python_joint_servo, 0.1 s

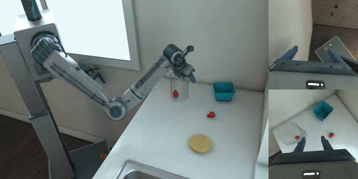R joints 37 30 91 39 -99 -15, 695 -419 1110, 47 16 -87, 32 -95 0, 55. L joints -32 3 125 18 -72 138, 308 198 811, 35 -26 -90, -67 -74 -5, 110. Torso joints 857. Camera 171 -1330 1798, 21 79 -57, 94 -33 -12
right.servo_j([0.646, 0.518, 1.590, 0.678, -1.731, -0.255])
right.gripper.move(0.055)
left.servo_j([-0.550, 0.057, 2.183, 0.310, -1.263, 2.401])
left.gripper.move(0.110)
torso.move(0.857)

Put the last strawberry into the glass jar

right.servo_j([0.595, 0.602, 1.520, 0.722, -1.555, -0.230])
right.gripper.move(0.059)
left.servo_j([-0.550, 0.056, 2.183, 0.308, -1.264, 2.401])
